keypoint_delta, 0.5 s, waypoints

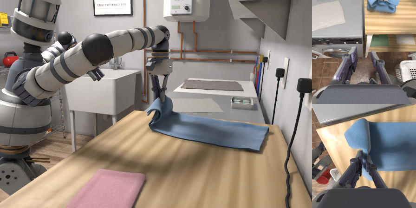R 16 225 914, 0 100 0, 86 -1 -51, 8. L -278 179 1137, 64 73 -23, -33 0 -94, 37. Camera 322, 0 26 96, 100 -1 0

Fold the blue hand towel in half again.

R559438469533500479525493484 L500500500501501500501501500
